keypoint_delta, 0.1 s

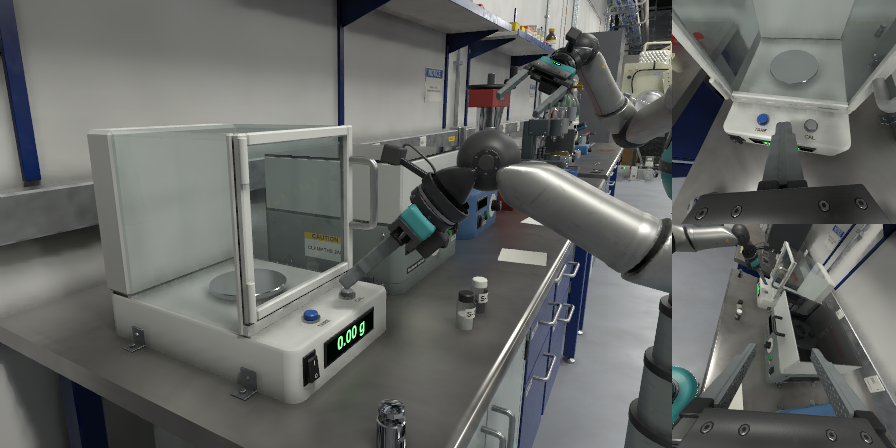R 392 -5 1043, -74 51 -44, -65 -41 63, 80. L 17 221 590, -68 70 23, 33 1 94, 0. Camera 1238, 0 24 97, 100 1 0

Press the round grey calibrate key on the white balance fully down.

R500500500 L498505537502500502502501502
